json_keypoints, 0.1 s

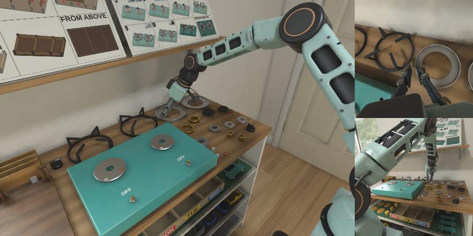R 742 -20 826, 43 25 -87, 50 -87 0, 18. Base. Camera 101 426 1291, 66 -53 -53, -64 -77 -2
{"arm": {"points": [689.8, -50.4, 930.2, 732.5, -4.0, 826.4, 751.4, -36.8, 826.4]}, "base": [0.0, 0.0, 0.000]}

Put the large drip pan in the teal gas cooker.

{"arm": {"points": [689.8, -50.4, 927.2, 732.5, -4.0, 823.3, 751.4, -36.9, 823.4]}, "base": [0.1, -0.1, 0.000]}
